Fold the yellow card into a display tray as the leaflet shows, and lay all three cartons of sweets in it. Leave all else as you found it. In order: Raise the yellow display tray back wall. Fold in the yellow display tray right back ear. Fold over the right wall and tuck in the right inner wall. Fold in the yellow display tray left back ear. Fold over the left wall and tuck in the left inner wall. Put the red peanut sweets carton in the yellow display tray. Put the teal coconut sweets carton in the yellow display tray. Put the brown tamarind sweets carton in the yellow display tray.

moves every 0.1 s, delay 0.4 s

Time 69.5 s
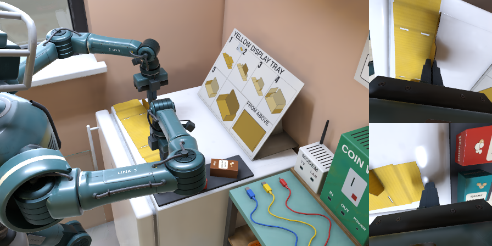C539 R489721471500600500545500411000e505653398 L476706530500600500590500544001e401651543

R493503513500500500500
R493501513 L501503500
R496499509 L501504500501500500500
R498495505 L502504497501500500500
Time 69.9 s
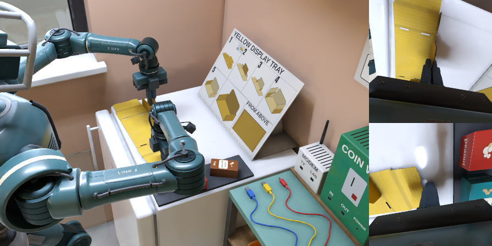C539 R489723472500600500545500411000e504655399 L475705531501600497590500544001e400651544

R499490505e499492502 L502506496502500501500
R498488506504500502500
R498489507508500504500
R498492508513500507500
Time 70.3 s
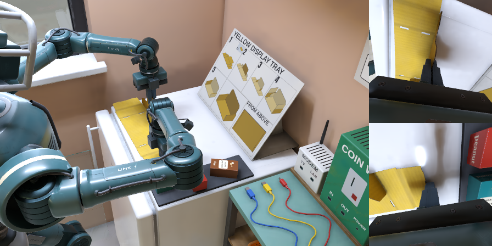C539 R488723475501600499545499411000e504655403 L475705531501600499590500544001e400651544

R497495509517500508500
R496500510518500509500
R495505511518499509500
R494509511516499509500
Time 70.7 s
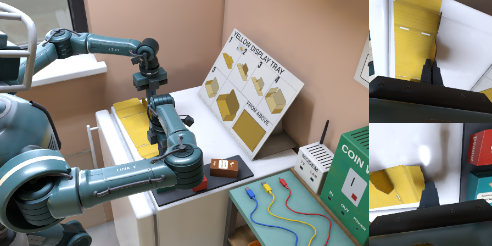C539 R487718477497600506545506411000e504653401 L475706531500600500590500544001e400651543

R495509510514500507500
R496503508508500504500
R497497506503500502500
R497492506502500501500
